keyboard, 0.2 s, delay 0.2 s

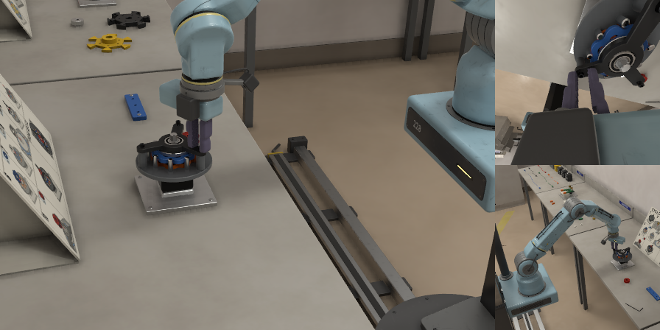R -58 628 1171, 0 100 0, -76 0 65, 15. Base. Camera 743, 1 49 87, 100 -2 0

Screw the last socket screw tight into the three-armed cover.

> d1 w1 q16
